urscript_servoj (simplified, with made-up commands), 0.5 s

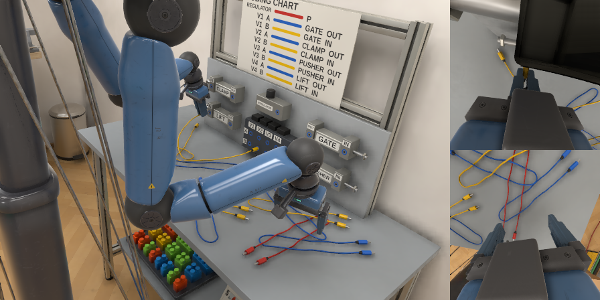R joints 27 -9 124 15 -100 -43, 402 -319 130, 32 12 -94, 35 -94 0, 94. L joints 18 23 78 6 -83 -18, 624 373 103, 33 0 -94, 0 -100 0, 11. Torso joints 763. Base. Camera -240 -741 702, 59 65 -48, 77 -64 8
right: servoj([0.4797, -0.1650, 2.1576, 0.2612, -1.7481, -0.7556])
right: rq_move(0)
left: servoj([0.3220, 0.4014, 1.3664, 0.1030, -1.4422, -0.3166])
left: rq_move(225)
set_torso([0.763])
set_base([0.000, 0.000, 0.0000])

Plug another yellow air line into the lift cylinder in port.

right: servoj([0.4772, -0.1623, 2.1539, 0.2599, -1.7477, -0.7535])
left: servoj([0.3133, 0.4409, 1.3030, 0.1002, -1.4183, -0.3101])
left: rq_move(255)
set_base([0.000, 0.000, 0.0001])
